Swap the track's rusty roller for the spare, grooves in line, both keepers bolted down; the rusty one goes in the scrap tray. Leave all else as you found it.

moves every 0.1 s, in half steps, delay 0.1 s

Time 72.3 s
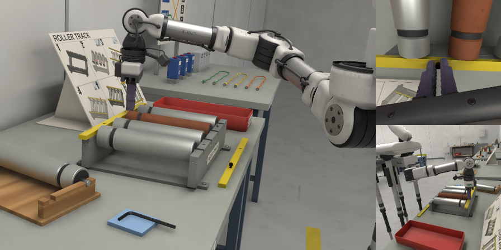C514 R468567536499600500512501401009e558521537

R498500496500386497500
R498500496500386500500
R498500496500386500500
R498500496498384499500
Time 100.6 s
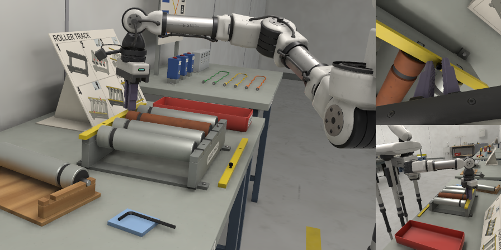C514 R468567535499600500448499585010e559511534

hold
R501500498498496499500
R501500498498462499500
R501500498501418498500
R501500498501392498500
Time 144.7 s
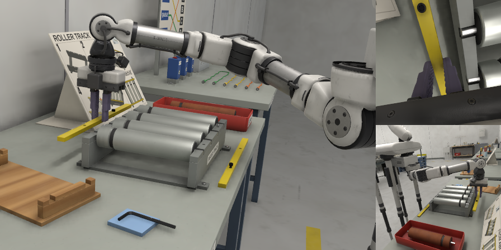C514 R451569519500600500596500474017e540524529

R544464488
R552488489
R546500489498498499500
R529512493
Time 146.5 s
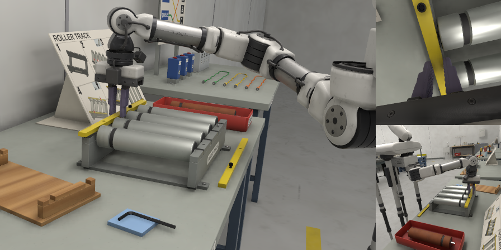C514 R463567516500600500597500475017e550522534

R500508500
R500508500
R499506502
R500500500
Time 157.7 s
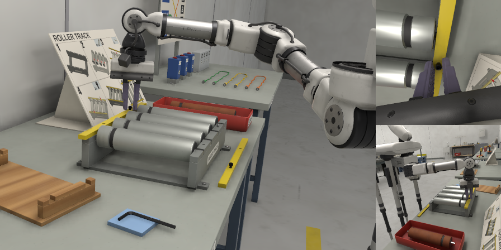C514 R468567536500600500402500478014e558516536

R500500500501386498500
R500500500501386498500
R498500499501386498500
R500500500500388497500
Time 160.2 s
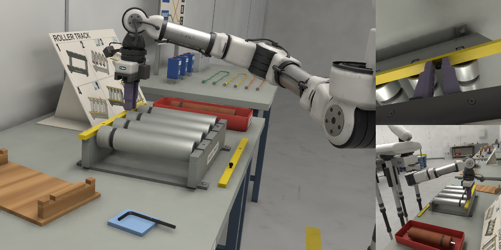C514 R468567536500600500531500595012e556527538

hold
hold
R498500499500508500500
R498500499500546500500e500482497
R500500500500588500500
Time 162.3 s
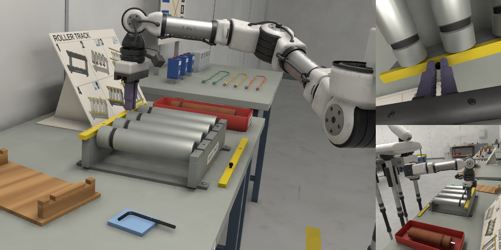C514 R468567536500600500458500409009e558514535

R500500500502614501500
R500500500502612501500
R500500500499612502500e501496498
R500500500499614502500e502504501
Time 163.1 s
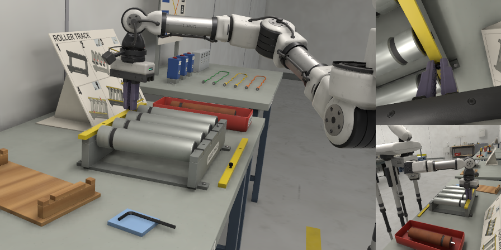C514 R468567536500600500414500552009e558511534

R500500500500566500500
R500500500500524500500
hold
hold
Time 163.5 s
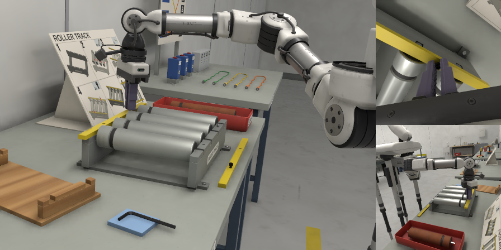C514 R468567536500600500450500587009e558508533

R500500500500500500514
R500500500500500500505
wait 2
R500500500500492500500
R500500500500454500500
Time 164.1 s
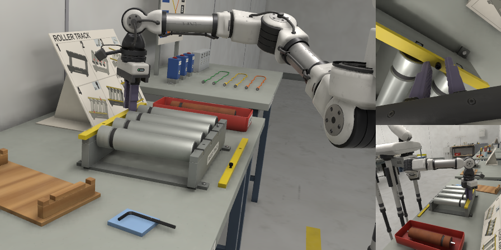C514 R468567536500600500450500587023e558508533

R500500500501412498500
R500500500501390498500
R498502499500386497500
R500502500500388497500
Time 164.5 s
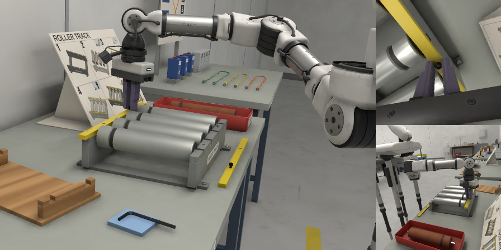C514 R468567536500600500413500549014e558511534

R500500500500388500500
R500500500500386500500
R500500500501386498500e499524507
R500500500501386498500
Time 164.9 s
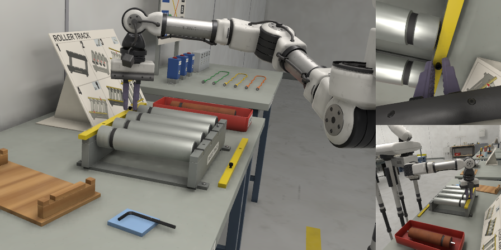C514 R468567536500600500405500468014e558515536

R500500500501386498500
R500500500500388500500
R500500500498388499500
R500500500500386497500
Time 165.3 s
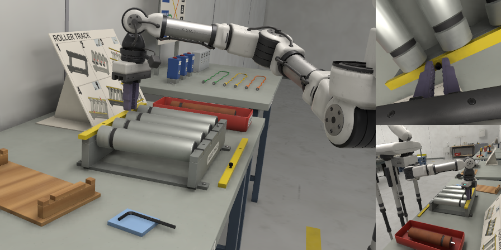C514 R468567536500600500460500408014e558519537

R498500499501386498500
R500500500500386500500
R500500500500386500500
R500500500501388498500
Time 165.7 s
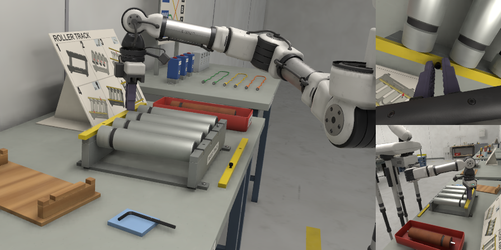C514 R468567536500600500542500409014e557522537

R500500500501388498500
R500500500501386498500
R500500500498386499500
R500500500500386497500
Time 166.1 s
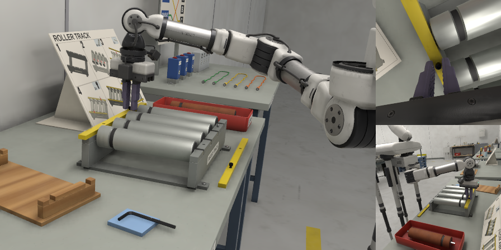C514 R468567536500600501595500470014e557524538

R500500500501386498500
R498500499500386500500
R500500500500388500500
R500500500501388498500
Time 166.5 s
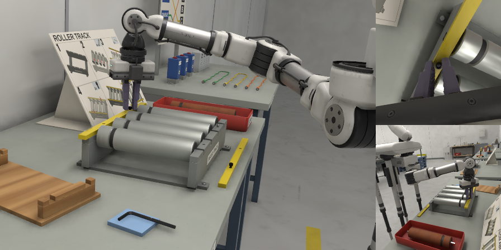C514 R468567536500600500586500551014e557526538

R500500500501394498500
R500500500500432497500
hold
R500500500500496500500
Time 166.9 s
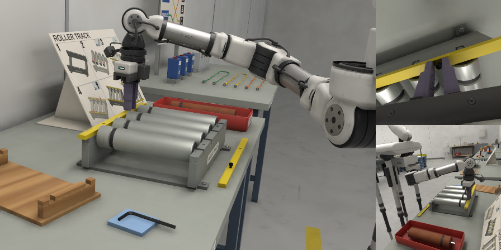C514 R468567536500600500533500594014e556527538

hold
hold
R500500500500502500487
hold
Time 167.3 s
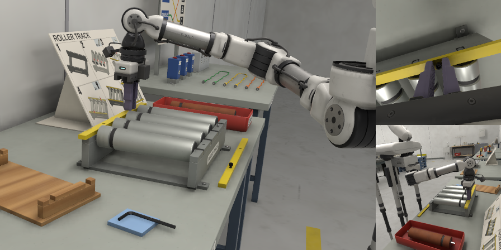C514 R468567536500600500531500595014e556527538

R500500500500500500500
hold
hold
hold
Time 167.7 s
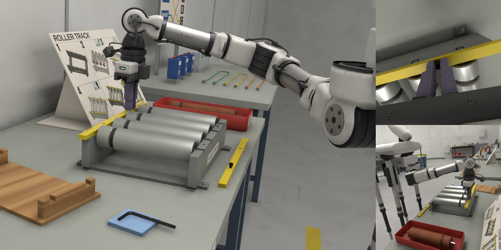C514 R468567536500600500532500595009e556527538

R500500500500508500500
R500500500500546500500
R500500500499588502500
R498500499500608503500e500498500
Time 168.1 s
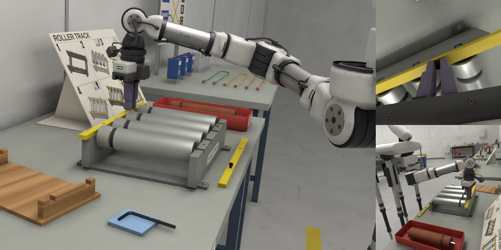C514 R468567536500600500552500585009e556526538

R498500499500612503500
R500500500499614502500
R500500500499614502500
R500500500499614502500
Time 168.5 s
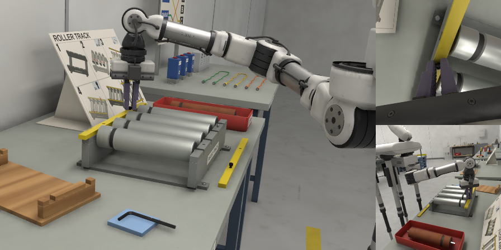C514 R468567536500600500598500519009e557525538

R500500500499614502500
R500500500500614503500
R500500500502612501500
R500500500500612500500
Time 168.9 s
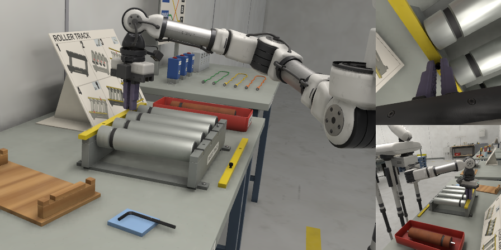C514 R468567536500600500579500439009e557523538

R500500500499614502500
R500500500500614503500
R500500500500614500500
R500500500500614500500e500492497
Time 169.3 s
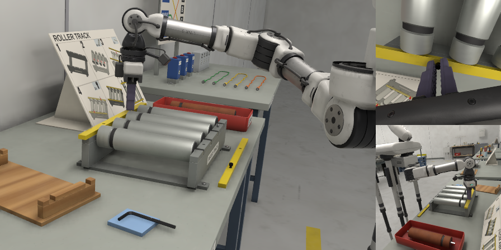C514 R468567536500600500508500400009e558520537

R500500500502612501500
R500500500500612503500
R500500500499614502500
R500500500499614502500
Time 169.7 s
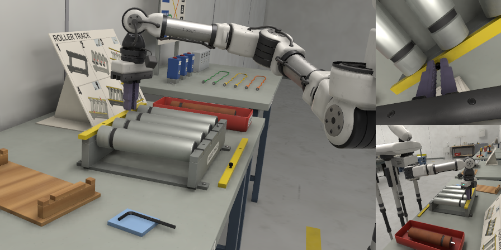C514 R468567536500600500432500427009e558518536

R500500500500614500500
R500500500500614500500
R500500500499612502500
R500500500499612502500
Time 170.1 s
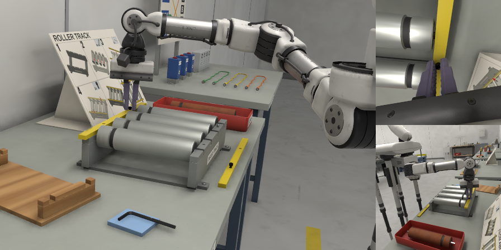C514 R468567536500600500400500502009e558514535

R500500500500614500500
R500500500500614500500
R500500500502606501500
R500500500502566501500
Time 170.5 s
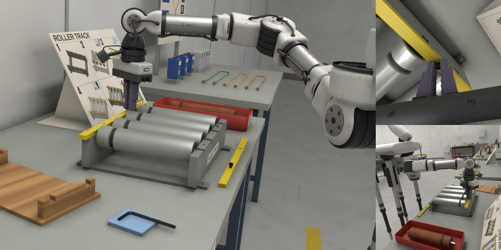C514 R468567536500600500434500575009e558510534

R500500500500524500500
hold
hold
R500500500500500500514
R500500500500500500505
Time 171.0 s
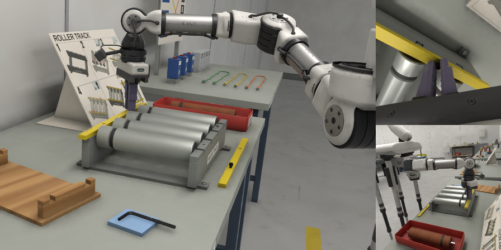C514 R468567536500600500450500587009e558508533

hold
hold
R500500500500476500500
R500500500500430500500
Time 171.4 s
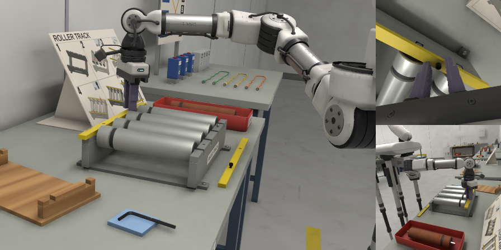C514 R468567536500600500450500587023e558508533

R500500500500398500500e501526511
R500500500500388497500
R500500500501388498500
R500500500500386500500
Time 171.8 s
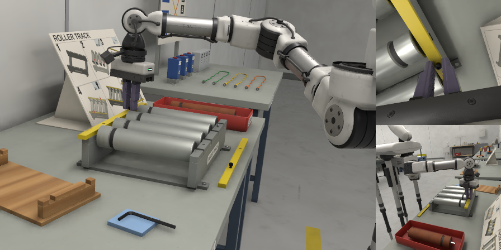C514 R468567536500600500408500540014e558512535

R502500501501386498500
R500500500501386498500
R498502499501388498500
R500500500501388498500
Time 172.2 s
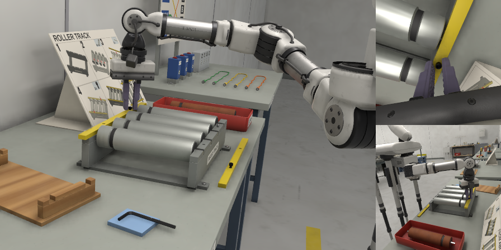C514 R468567536500600500409500458014e558516536

R500500500500386500500
R500500500498386499500
R500500500500386497500
R500500500501386498500
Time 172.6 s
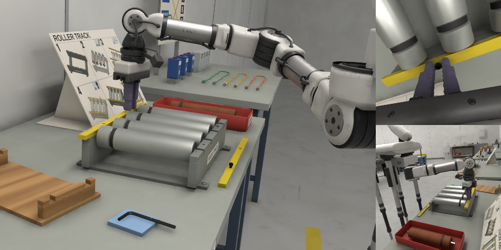C514 R468567536500600500470500405014e558519537

R498500499500386500500
R500500500500388500500
R500500500501388498500
R500500500501386498500
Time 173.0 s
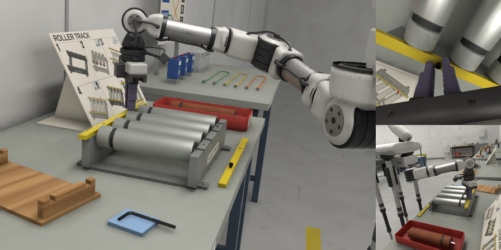C514 R468567536500600500551500414014e557522537

R500500500501386498500
R500500500500386497500
R500500500500388497500
R498500499500388500500
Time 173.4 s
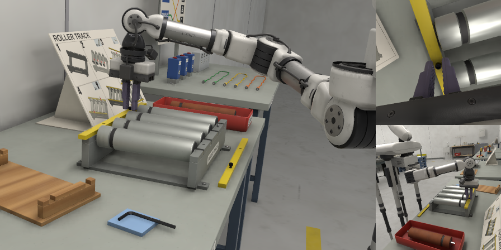C514 R468567536500600501598500480014e557524538

R500500500500386500500
R502500501501386498500
R500500500501386498500
R498500499500386497500
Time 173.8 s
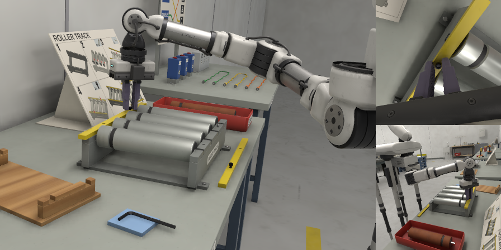C514 R468567536500600501580500559014e557526538

R500500500500412497500
R500500500500456500500
hold
hold
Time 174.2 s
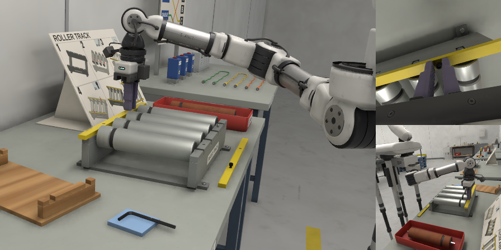C514 R468567536500600500532500595014e556527538

R500500500500502500486
hold
hold
hold
hold
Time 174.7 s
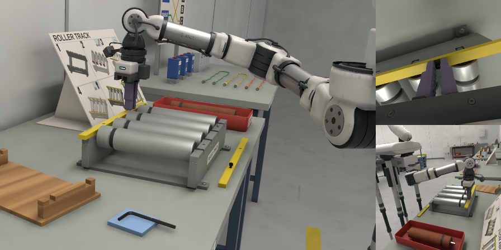C514 R468567536500600500532500595009e556527538

hold
R500500500500506500500
R500500500500546500500
R500500500499588502500e507476498
R500500500499610502500
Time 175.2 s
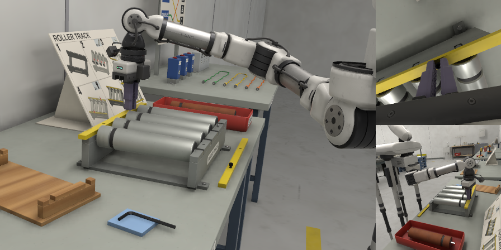C514 R468567536500600500553500585009e556526538

R500500500499614502500
R500500500500614500500
R500500500500612500500
R500500500500612503500
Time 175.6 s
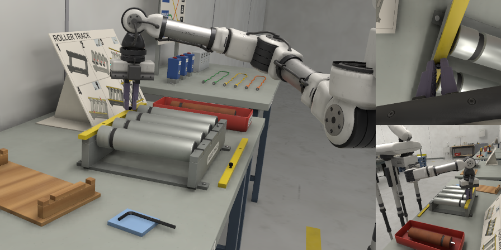C514 R468567536500600500598500518009e557522537

R500500500500614503500
R500500500499614502500
R500500500499614502500
R500500500499612502500
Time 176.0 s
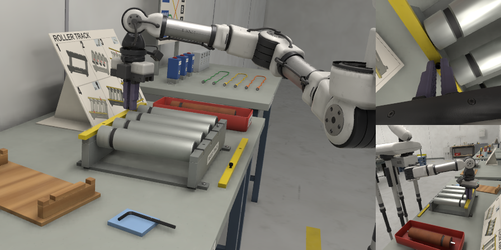C514 R468567536500600500579500439009e558519537

R500500500502612501500
R500500500502614501500e501492498
R500500500500614500500
R500500500499614502500
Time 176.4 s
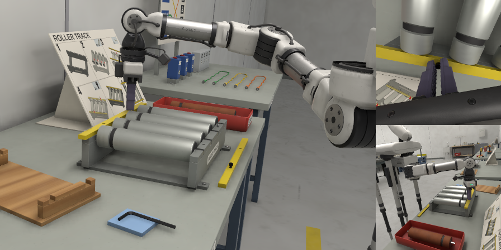C514 R468567536500600500508500400009e558517536

R500500500500614503500
R500500500500612503500
R500500500500612500500
R500500500500614500500
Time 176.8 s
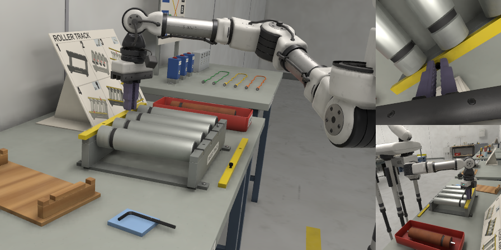C514 R468567536500600500432500427009e558514535

R500500500499614502500
R500500500499614502500e501490496
R500500500499614502500e499506502
R500500500500612500500e500510503
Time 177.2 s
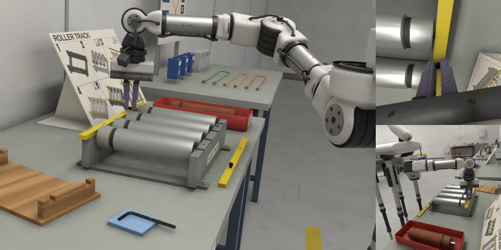C514 R468567536500600500400500502009e558510534

R500500500499612502500
R500500500499614502500
R500500500502606501500
R500500500500568500500
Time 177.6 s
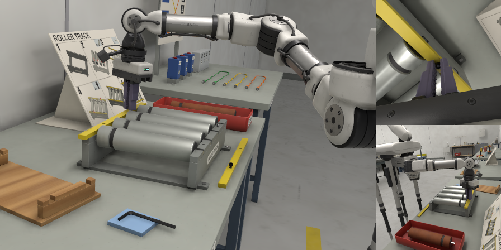C514 R468567536500600500434500575009e558510534

hold
R500500500500504500500
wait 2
R500500500500500500515
R500500500500500500505
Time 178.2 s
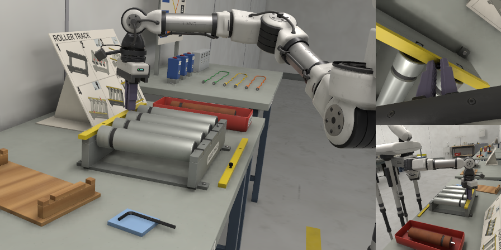C514 R468567536500600500451500587009e558508533

hold
hold
hold
hold
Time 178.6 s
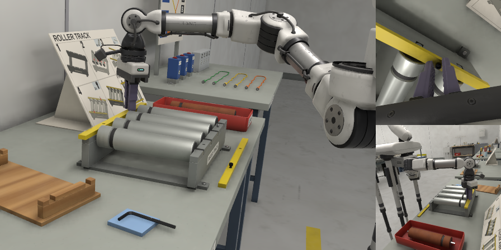C514 R468567536500600500451500587014e558508533

R500500500500492500500
R500500500500452500500
R500500500500412500500
R500500500501392498500
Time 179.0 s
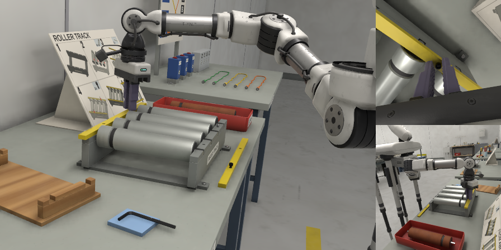C514 R468567535500600500432500573014e558508533

R500500500501388498500
R500500500501386498500
R502500501501386498500
R500500500500386500500
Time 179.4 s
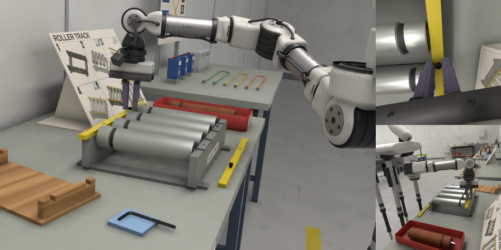C514 R468567536500600500400500499014e558512535

R500500500498386499500
R500500500501386498500
R500500500501388498500
R500500500501388498500
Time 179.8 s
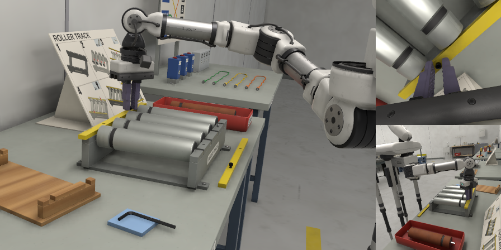C514 R468567536500600500434500425014e558516536

R500502500500386500500
R498500499500386500500
R500500500501386498500
R500500500501386498500
